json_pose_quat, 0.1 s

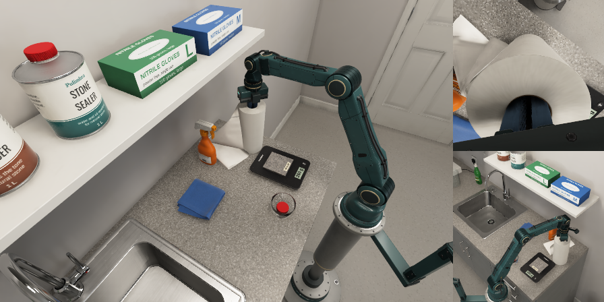R 283 -435 194, 0 0 -100, -100 -2 0, 8. Camera 546 331 819, -13 -67 -73, -97 23 -4
{"arm": {"position": [0.283, -0.435, 0.194], "rotation": [0.000, 0.715, -0.699, -0.001], "gripper": 0.008}}

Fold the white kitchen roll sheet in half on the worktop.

{"arm": {"position": [0.283, -0.435, 0.195], "rotation": [0.001, 0.716, -0.698, -0.002], "gripper": 0.026}}
